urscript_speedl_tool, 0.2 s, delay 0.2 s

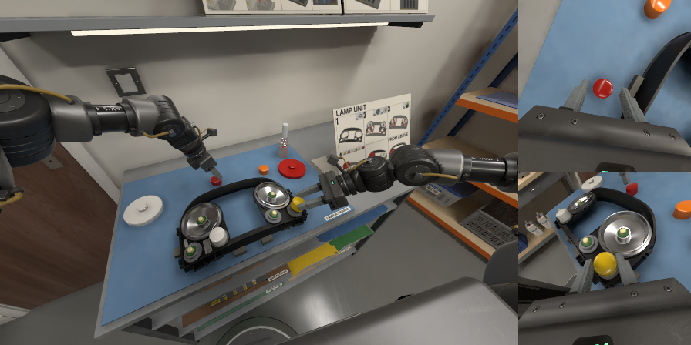R 130 428 333, -84 55 0, 8 12 99, 41. L -171 451 488, 26 94 22, 64 0 -77, 56. Base. Head -14 43. Camera 519, 0 68 73, 100 0 0

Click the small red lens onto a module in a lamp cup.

speedl(in_tool([-0.027, -0.003, 0.025, 0.00, 0.00, 0.00]), a=5) # right
rq_move(182) # right
speedl(in_tool([-0.017, 0.001, 0.050, 0.00, 0.00, 0.00]), a=5) # left
rq_move(123) # left
set_base([0.000, 0.000, 0.00])
set_head([0.00, 0.00])
